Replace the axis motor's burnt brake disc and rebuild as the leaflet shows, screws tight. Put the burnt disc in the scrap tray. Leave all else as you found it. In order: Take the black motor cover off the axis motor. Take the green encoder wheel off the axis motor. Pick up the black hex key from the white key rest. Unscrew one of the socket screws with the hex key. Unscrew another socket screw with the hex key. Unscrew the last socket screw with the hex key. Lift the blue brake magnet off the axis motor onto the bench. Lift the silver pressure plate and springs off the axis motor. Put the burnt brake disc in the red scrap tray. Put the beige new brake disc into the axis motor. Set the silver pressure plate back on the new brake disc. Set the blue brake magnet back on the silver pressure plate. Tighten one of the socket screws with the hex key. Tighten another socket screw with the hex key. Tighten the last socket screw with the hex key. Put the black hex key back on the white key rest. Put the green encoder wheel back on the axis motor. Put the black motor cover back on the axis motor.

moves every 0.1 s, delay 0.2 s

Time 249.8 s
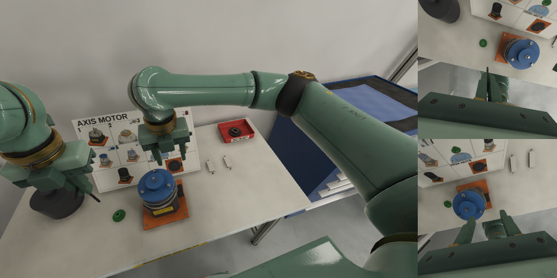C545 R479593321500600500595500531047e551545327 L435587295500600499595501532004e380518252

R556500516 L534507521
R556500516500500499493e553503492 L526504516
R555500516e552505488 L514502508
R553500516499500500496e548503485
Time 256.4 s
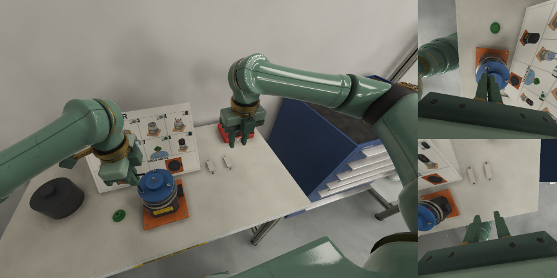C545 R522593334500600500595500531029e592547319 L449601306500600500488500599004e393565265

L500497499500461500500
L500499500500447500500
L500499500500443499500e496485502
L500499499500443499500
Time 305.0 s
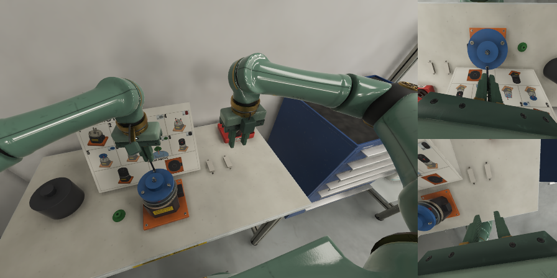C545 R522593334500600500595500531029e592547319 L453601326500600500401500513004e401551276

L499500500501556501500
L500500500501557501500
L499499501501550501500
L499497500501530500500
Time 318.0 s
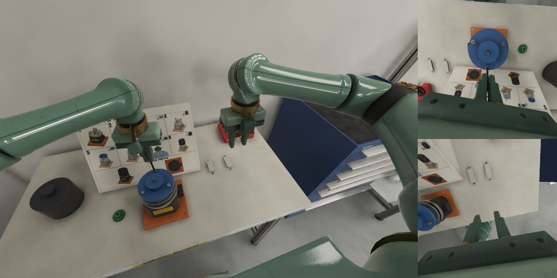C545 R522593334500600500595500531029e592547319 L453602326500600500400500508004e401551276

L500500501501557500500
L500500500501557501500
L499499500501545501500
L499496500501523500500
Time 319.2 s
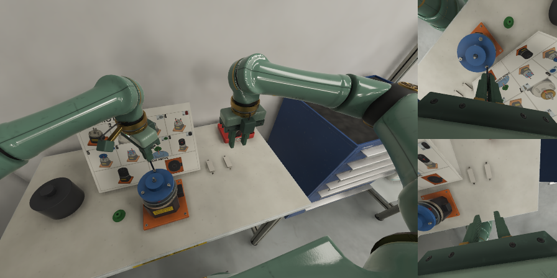C545 R522593334500600500595500531029e592547319 L453600326500600500415500552004e401552276

L501500499499444500500
L501499499499443499500
L501499499500443499500
L500499500500443500500
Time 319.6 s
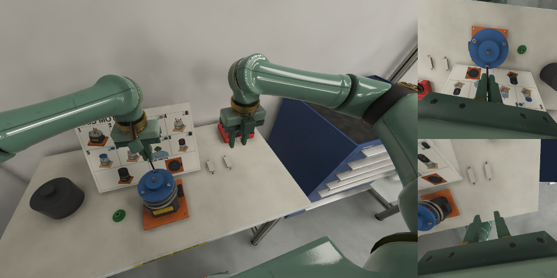C545 R522593334500600500595500531029e592547319 L453600326500600500407500464004e401543277

L500500499500443500500
L500500499500443499500
L500499499499444499500
L500499500499444499500
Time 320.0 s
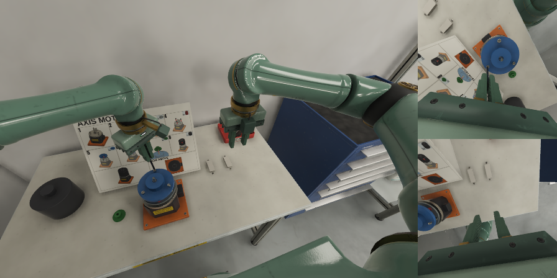C545 R522593334500600500595500531029e592547319 L453600326500600500454500411004e401538277

L501499500499444500500
L501500499500443500500
L500499499500443500500
L500499499500443500500
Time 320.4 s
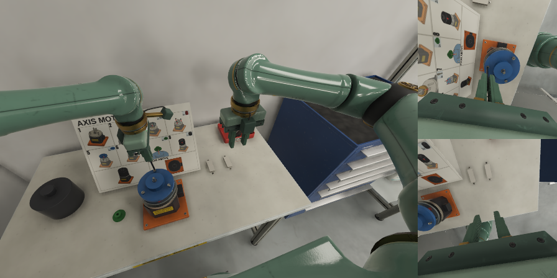C545 R522593334500600500595500531029e592547319 L453600326500600500533500406004e402532277

L500499499499443499500
L500500500500444499500
L500500500500443500500
L500500499500443500500
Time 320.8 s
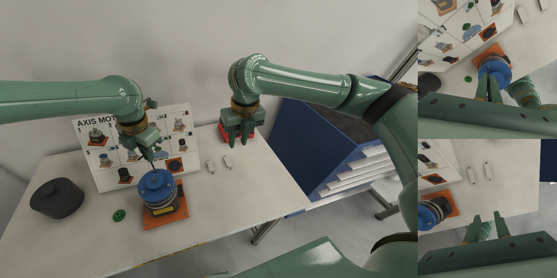C545 R522593334500600500595500531029e592547319 L453600326500600500595500469004e404524277

L500499499500444499500e511479500
L500499499500444499500
L500499499499444500500
L500500499499459500500e506492500
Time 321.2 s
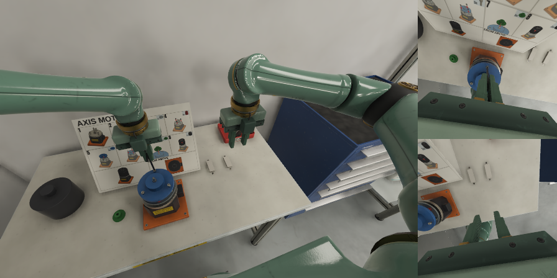C545 R522593334500600500595500531029e592547319 L453600326500600500588500548004e409515277

L500499500500481500500
hold
hold
hold
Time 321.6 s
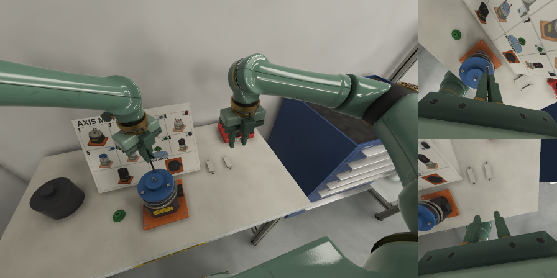C545 R522593334500600500595500531029e592547319 L453600326500600500556500583004e410513277

L501501500
L500503500
L500504499
L500504499500501500500
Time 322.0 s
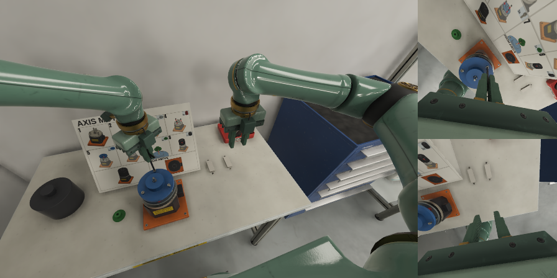C545 R522593334500600500595500531029e592547319 L453601326500600500556500583004e410514278

L500502499500516500500
L500501500500538500500
L499500500500552500500
L499500500501556500500
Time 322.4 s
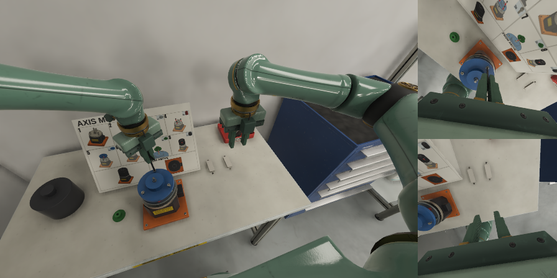C545 R522593334500600500595500531029e592547319 L453602326500600500575500566004e409517278

L499500500501557500500
L500500500501557500500
L500500501500557500500
L500500501501557500500
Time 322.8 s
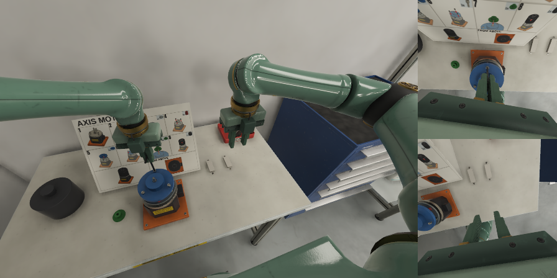C545 R522593334500600500595500531029e592547319 L453602326500600500600500491004e404525278

L500500500501557500500
L500500500501557500500
L500500500501556501500
L500500501501556500500
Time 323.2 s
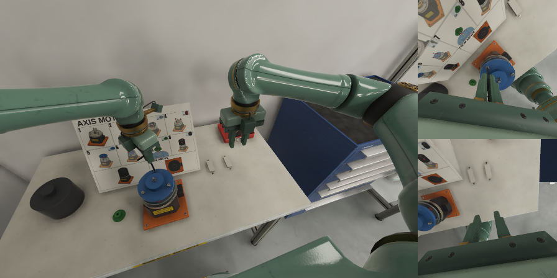C545 R522593334500600500595500531029e592547319 L453602326500600500561499421004e402532277

L500500501501557500500
L499500500501557500500
L499500500502556500500
L499500500501557501500
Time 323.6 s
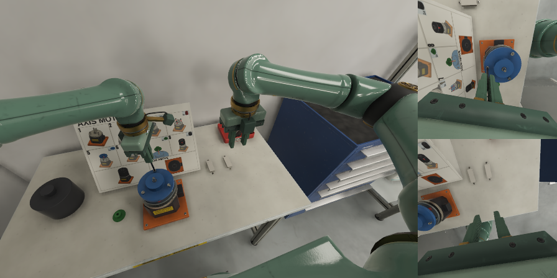C545 R522593334500600500595500531029e592547319 L453602326500600499484499401004e401539277

L500500501501557501500
L500500501501557501500
L500500500501557500500
L500500500501557500500
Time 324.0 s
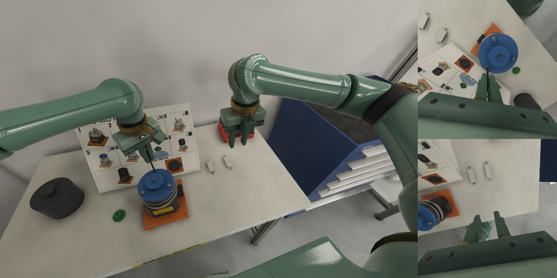C545 R522593334500600500595500531029e592547319 L453602326500600499417500444004e401545277

L500500500501556500500
L500500500501557500500
L499500500501557500500
L499500500501557501500
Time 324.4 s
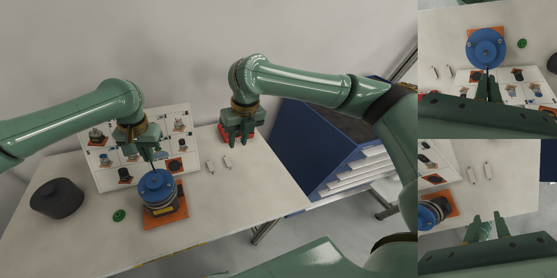C545 R522593334500600500595500531029e592547319 L453602326500600499403500522004e401552276

L499500500501557501500
L499500500501556501500
L499498500501540500500
L499496500501518501500
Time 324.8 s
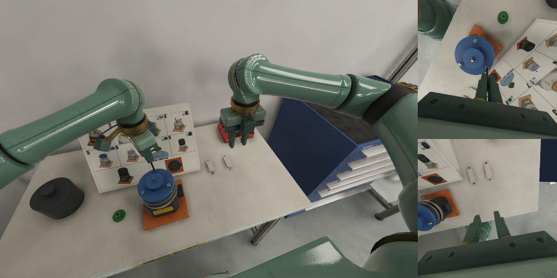C545 R522593334500600500595500531029e592547319 L453602326500600500442501581004e402556276

L499494500501502501500
L500495500500480500500
L501497499499458499500
L500499499499446499500
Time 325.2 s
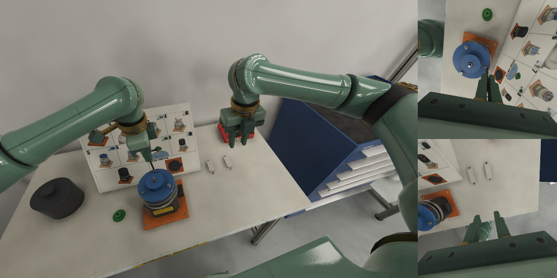C545 R522593334500600500595500531029e592547319 L453601326500600500455500589004e403557276

L500500499500443500500
L500499500500443500500
L500499499500443500500
L500499499500443499500
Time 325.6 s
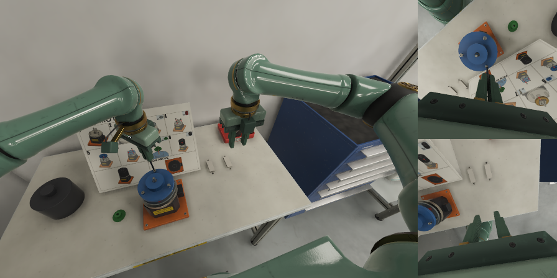C545 R522593334500600500595500531029e592547319 L453601326500600500405500530004e401550276

L500499499500444499500
L501499500499443499500
L501500499499443500500
L501500499500444500500
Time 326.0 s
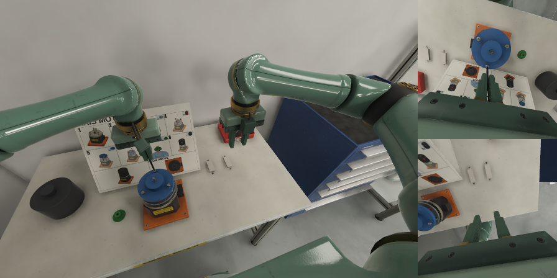C545 R522593334500600500595500531029e592547319 L453600326500600500408500460004e400545276

L500499499500444500500
L500499499500443499500
L500499500500443499500
L500500500499443500500
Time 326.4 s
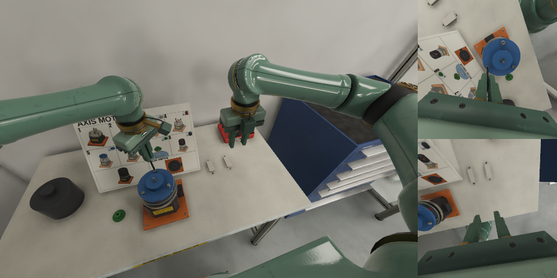C545 R522593334500600500595500531029e592547319 L453601326500600500476500403004e401537277

L500499499499443500500
L500499499500443500500
L500499499500443499500
L501500499500444499500
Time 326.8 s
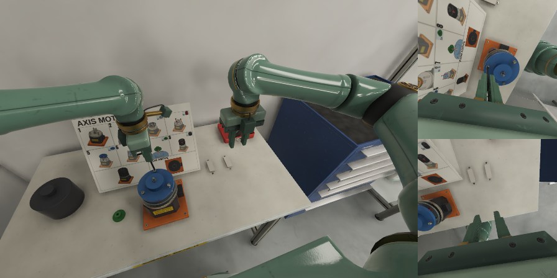C545 R522594334500600500595500531029e592547319 L453601326500600500546500411004e402532277

L501500499500444500500
L500500500499444500500
L500499500499443499500e510480501
L500499499500443499500
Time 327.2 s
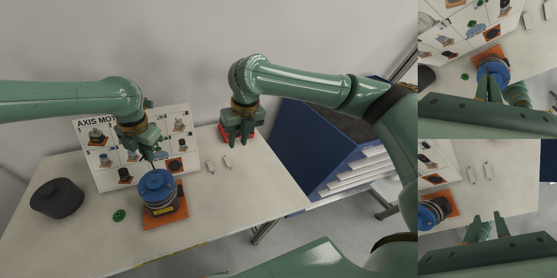C545 R522593334500600500595500531029e592547319 L453601326500600500599500483004e405524277

L500499499500444500500
L500500499500444500500
L500499500500446500500e506489499
L500499500500464500500
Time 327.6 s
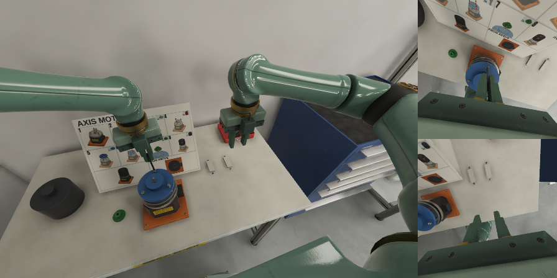C545 R522594334500600500595500531029e592547319 L453601326500600500580500560004e409516278

L500499499500485500500
hold
L500500499
hold
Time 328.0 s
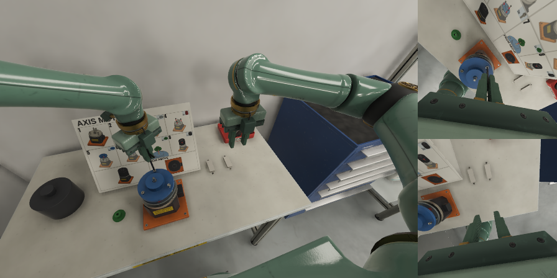C545 R522593334500600500595500531029e592547319 L453600326500600500556500583004e410514277

L500500499
L501500498
hold
hold
hold
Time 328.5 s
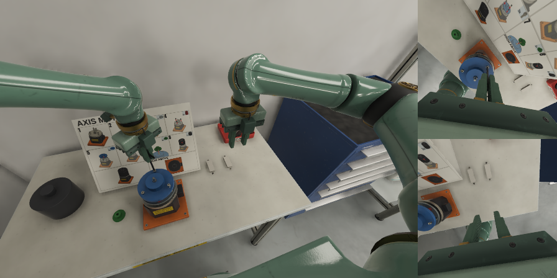C545 R522593334500600500595500531029e592547319 L453601326500600500556500583004e410514277

hold
L500502499
L500504499
L500504499
L500502500500510500500
L500502499500530500500
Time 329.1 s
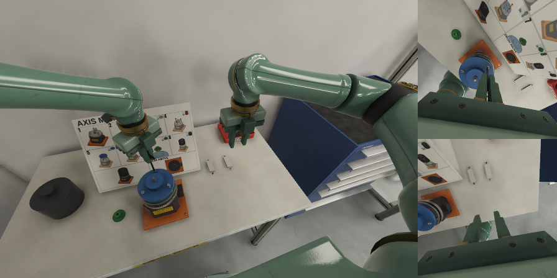C545 R522593334500600500595500531029e592547319 L453602326500600500557500583004e410515278

L500500499500547500500
L500500499500554500500
L500500500500556500500
L500500500500556500500
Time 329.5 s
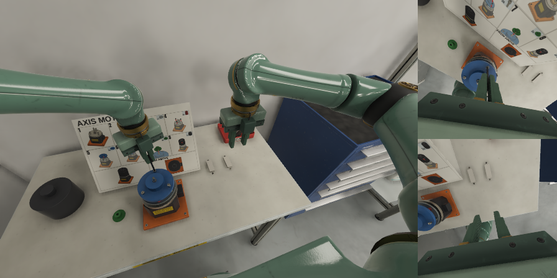C545 R522593334500600500595500531029e592547319 L453602326500600500583500556004e407518278

L500500500500555500500
L500500500500555500500
L500500500500555500500
L500500500501555500500
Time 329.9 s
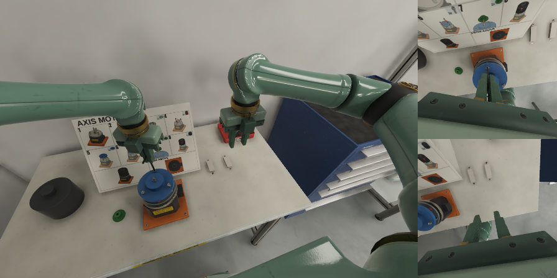C545 R522593334500600500595500531029e592547319 L453602326500600500598500480004e404526278

L500500500501555500500
L500499500501555500500
L500499500500556500500
L500499500500556500500
